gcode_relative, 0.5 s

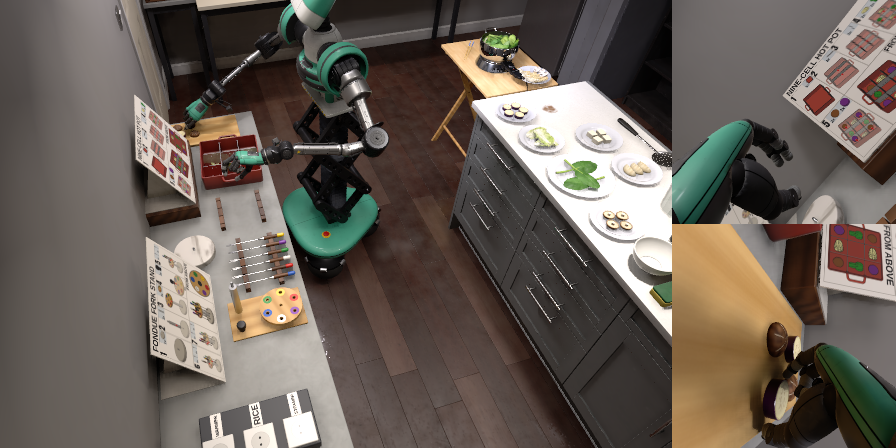R 575 -322 29, 46 -48 -75, 73 69 0, 40, tips 15 9 125, 15 85 126, 6 44 75, -10 40 66, -21 39 59. L 541 348 234, 67 0 -74, -70 34 -63, 31, tips 15 -24 124, 23 -70 125, 6 -70 125, -10 -40 66, -22 -38 59. Base. Camera 768 1719 1435, -29 -61 -74, -90 43 0

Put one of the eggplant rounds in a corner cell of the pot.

T1 G91 G1 X-0.1 Y-0.3 Z-0.6 A0.0 B0.0 C0.0 S31.7
T1 M100 (thumb) -0.1 5.2 0.0
T1 M100 (index) 0.0 -6.9 0.0
T2 G91 G1 X0.0 Y0.0 Z0.0 A0.0 B0.0 C0.0 S31.2
